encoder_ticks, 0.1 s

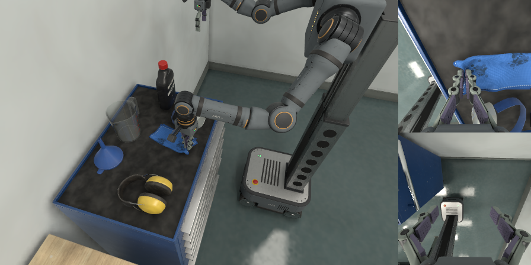R joints 56 0 60 0 -116 0, 641 -215 1141, 0 0 -100, 0 -100 0, 106. L joints 21 36 78 32 -101 66, 500 456 988, -2 2 -100, 96 -29 -2, 3. Torso joints 878. Camera 284 1013 1789, 18 -61 -77, -96 -29 0
2684,2048,2728,2048,732,2049,106,2282,2458,2930,2418,902,2795,3,878

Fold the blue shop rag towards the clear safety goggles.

2684,2048,2728,2048,733,2049,106,2266,2484,3006,2412,824,2830,0,878
